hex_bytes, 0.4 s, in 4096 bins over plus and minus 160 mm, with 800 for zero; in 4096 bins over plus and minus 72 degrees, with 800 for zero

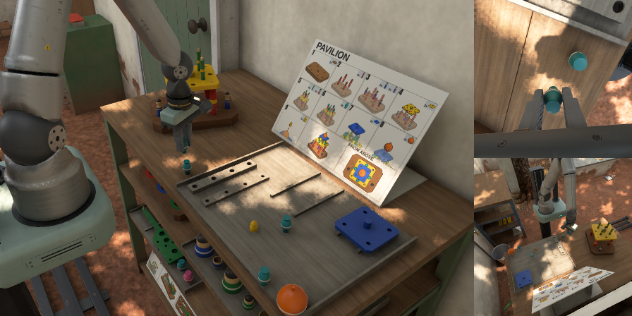R -141 611 903, -1 100 1, -52 0 -86, 23. Base. Camera 1533, 0 59 81, 100 0 0

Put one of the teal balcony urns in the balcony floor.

7F77934277FA8067ACD36800800800
